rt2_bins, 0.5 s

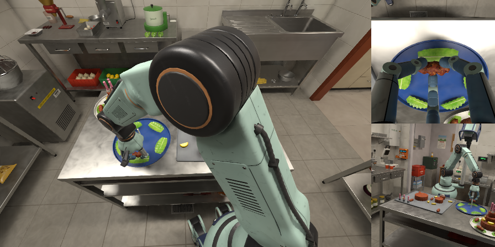R 382 283 922, 0 -1 -100, 74 68 -1, 26, tips 0 -20 146, 18 10 146, -20 11 147. Base. Head -20 52. Camera 45 185 1497, 59 -21 -78, -34 -94 0

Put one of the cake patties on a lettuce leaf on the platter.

0 129 135 120 128 128 128 234 128 128 128 128 128 128 128 128 128 128 128 128 128 128
